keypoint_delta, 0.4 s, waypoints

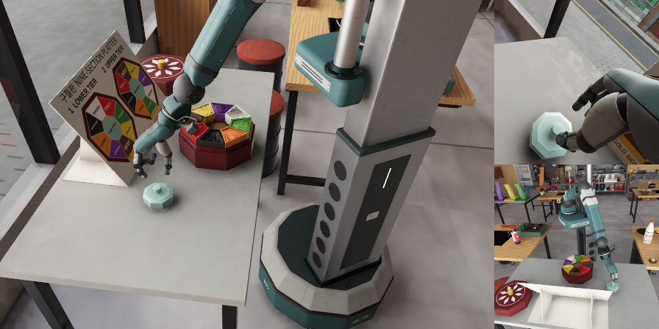R -215 692 737, 7 99 -16, -97 3 -23, 25, tips 15 19 125, 15 74 125, 6 43 75. Base. Camera 793, 2 67 75, 100 -3 0

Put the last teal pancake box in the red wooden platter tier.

R501550498503501502494500499t500500500i500500500m500501500 B500500500
